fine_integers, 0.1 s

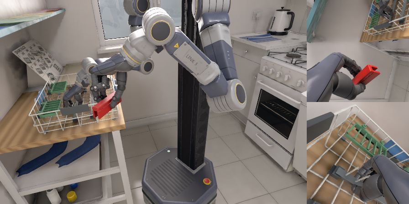R 478 -247 848, 1 0 -100, 92 -38 1, 12, tips 14 33 124, 17 60 124, 4 60 124, -13 60 122, -28 58 109. L 477 191 1080, 35 7 -93, -48 87 -11, 15, tips 16 -31 124, 24 -60 126, 7 -61 125, -10 -43 56, -22 -41 51. Base. Camera 648 627 1328, -52 -69 -50, -78 62 -6
47825,-24717,84775,26077,17436,95,1164,1402,3324,12369,1698,5964,12446,383,6012,12443,-1264,5991,12156,-2781,5817,10946,47750,19129,107971,-7156,26807,-266,1459,1555,-3100,12426,2389,-5984,12578,698,-6134,12476,-1004,-4255,5596,-2169,-4148,5130,0,0,0

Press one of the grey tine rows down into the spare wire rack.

47736,-24812,83655,26186,17399,5,0,2025,7216,10368,1977,3815,11506,468,4959,11980,-1169,5347,11956,-2772,5788,10946,47811,19093,107954,-7153,26805,-256,0,1899,-5295,11626,2190,-4693,12110,606,-5307,12141,-1016,-4280,5560,-2113,-4104,5175,7,4,0
